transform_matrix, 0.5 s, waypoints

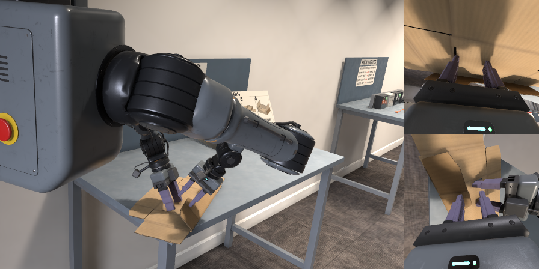R 534 -89 912, -5 56 -83, -7 82 56, 37. L 552 -34 869, 4 -42 -90, 100 9 0, 56. Base. Camera -463 -504 1449, 89 34 -29, 38 -92 9
right matrix: -0.997 -0.067 -0.046 0.534 -0.081 0.825 0.560 -0.089 0.000 0.562 -0.827 0.912; gripper: 0.037
left matrix: -0.082 0.996 0.037 0.552 0.901 0.091 -0.424 -0.034 -0.426 -0.001 -0.905 0.869; gripper: 0.056
base: 0.000 0.000 0.000

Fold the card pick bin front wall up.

right matrix: -0.996 -0.082 -0.024 0.538 -0.085 0.951 0.297 -0.140 -0.002 0.298 -0.955 0.915; gripper: 0.000
left matrix: -0.082 0.996 0.038 0.551 0.901 0.090 -0.424 -0.034 -0.426 0.000 -0.905 0.862
